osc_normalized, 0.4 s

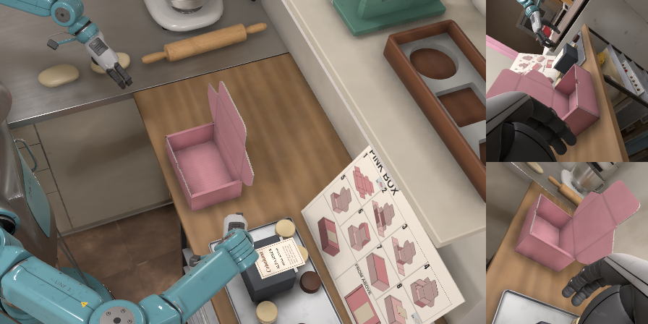R 521 -285 1065, 6 -1 -100, 42 91 2, 69, tips 15 5 124, 21 89 125, 4 89 125. L 409 291 1061, 30 -6 -95, -35 92 -17, 36, tips 15 -21 124, 21 -72 125, 4 -72 125. Base. Camera 242 -851 2353, 25 50 -83, 93 -37 6

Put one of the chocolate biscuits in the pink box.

[-0.005, -0.529, -0.082, 0.009, 0.027, -0.232, -0.44, 0.000, 0.000, 0.000, 0.000, 0.000, 0.000, 0.000, 0.000, 0.000, 0.000, 0.000, 0.000, 0.000, 0.000, 0.000, 0.24, 0.000, 0.000, 0.000, 0.000, 0.000, 0.000, 0.000, 0.000, 0.000, 0.000, 0.000, 0.000]
